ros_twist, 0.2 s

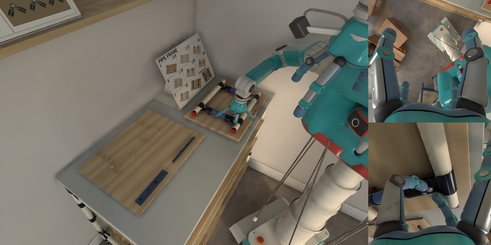R 168 -479 849, 3 -6 -100, 58 81 -3, 15, tips 0 -14 111, 96 0 109, 0 14 112, -91 0 113. L 417 -18 1390, 0 0 -100, 0 -100 0, 126, tips 0 73 123, 73 0 123, 0 -73 123, -73 0 123. Base. Camera 770 129 1616, -33 -64 -70, -89 45 0

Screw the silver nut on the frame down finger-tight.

right_twist: {linear: {x: 0.001, y: 0.002, z: -0.003}, angular: {x: 0.00, y: 0.00, z: 0.00}}
right_gripper: {position: 0.009}
right_thumb: {thumb_x: 0.000, thumb_y: 0.021, thumb_z: -0.001}
right_index: {index_x: 0.000, index_y: 0.000, index_z: 0.000}
right_middle: {middle_x: 0.000, middle_y: -0.024, middle_z: -0.001}
right_ring: {ring_x: -0.005, ring_y: 0.000, ring_z: -0.007}
left_twist: {linear: {x: 0.000, y: 0.000, z: 0.000}, angular: {x: 0.00, y: 0.00, z: 0.00}}
left_gripper: {position: 0.126}
left_thumb: {thumb_x: 0.000, thumb_y: 0.000, thumb_z: 0.000}
left_index: {index_x: 0.000, index_y: 0.000, index_z: 0.000}
left_middle: {middle_x: 0.000, middle_y: 0.000, middle_z: 0.000}
left_ring: {ring_x: 0.000, ring_y: 0.000, ring_z: 0.000}
cmd_vel: {linear: {x: 0.000, y: 0.000}, angular: {z: 0.00}}
